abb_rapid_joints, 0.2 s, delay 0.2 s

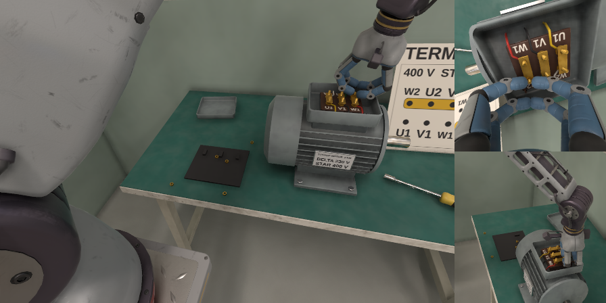R joints 37 44 85 14 50 -123, 803 -359 226, 14 12 -98, 22 96 15, 5, tips 18 -11 131, 18 10 130, -18 6 130, -18 -6 129. Torso joints 455. Base. Camera 225 -214 535, 70 23 -68, 25 -96 -7
MoveAbsJ [37.5,43.5,84.8,13.5,50.4,-122.8], vmax, fine, tool0;
g_MoveTo 5.1;
Set_thumb [18.4,-11.0,130.6];
Set_index [18.4,10.1,130.5];
Set_middle [-18.4,6.3,129.7];
Set_ring [-18.4,-6.1,129.5];
Set_torso [455.0];
Set_base [0.0,0.0,0.0];

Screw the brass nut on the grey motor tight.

MoveAbsJ [36.3,41.7,88.4,8.8,44.4,-102.6], vmax, fine, tool0;
g_MoveTo 0.0;
Set_thumb [18.5,-6.8,128.4];
Set_index [18.4,5.0,128.5];
Set_middle [-18.4,3.0,128.0];
Set_ring [-18.4,-2.5,127.7];
Set_base [-0.2,0.0,0.0];
